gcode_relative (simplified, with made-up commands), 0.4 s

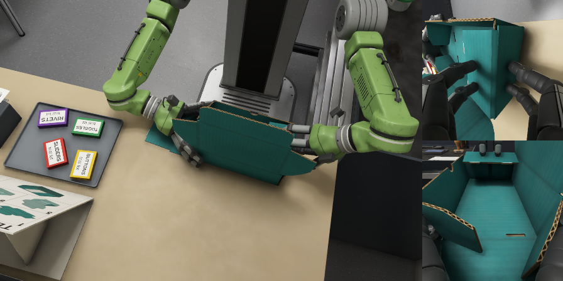R 531 -37 24, 8 96 -26, 100 -7 5, 126, tips 18 -86 139, 18 84 141, -18 81 143, -18 -83 141. L 539 160 65, -3 -65 -76, 4 76 -65, 42, tips 18 29 147, 18 -29 146, -18 -29 147, -18 29 147. Base. Camera 965 71 841, -45 -11 -88, -27 96 2

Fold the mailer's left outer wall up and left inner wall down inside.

T2 G91 G1 X-0.3 Y-5.3 Z-5.1 A15.2 B-0.9 C0.0 S41.9
